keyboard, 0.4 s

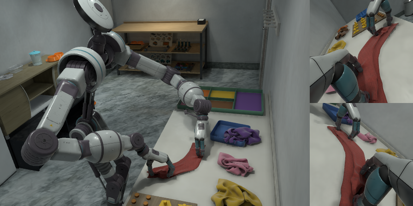R -44 1002 1159, 2 100 0, 100 -2 -3, 67, tips 22 14 153, 30 104 154, 6 100 154. L 187 1001 1343, 0 100 -1, 11 1 99, 61, tips 22 -16 153, 30 -100 154, 6 -96 154. Base. Camera 1024, -3 45 89, 100 7 0

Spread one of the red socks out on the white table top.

R> a4 s1 z24 thumb 0 -7 -1 index 0 1 0 middle 0 8 0 L> r1 w4 z10 thumb -1 1 0 index 0 -1 1 middle 0 -1 0
